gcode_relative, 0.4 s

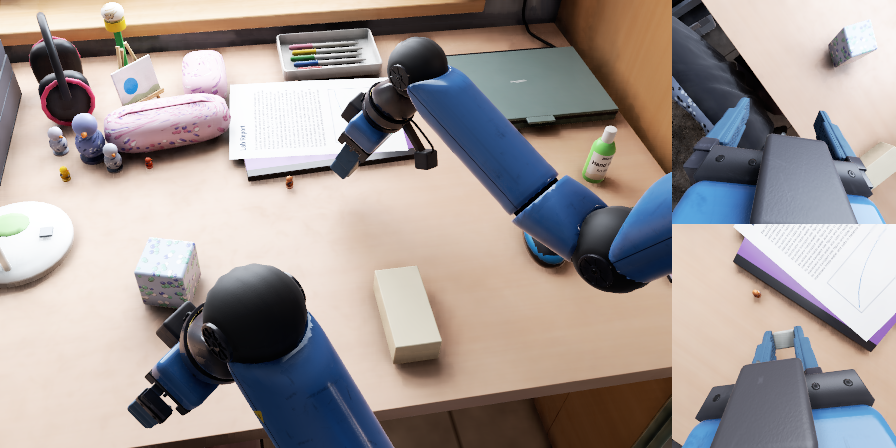R 650 -320 829, 42 1 -91, 1 -100 -1, 29. L 552 122 912, 50 0 -87, 0 -100 0, 94. Camera 232 330 1512, 38 -57 -73, -82 -58 2

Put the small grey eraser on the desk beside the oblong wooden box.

T1 G91 G1 X-19.3 Y7.2 Z11.3 A-0.5 B0.1 C3.2 S1.1
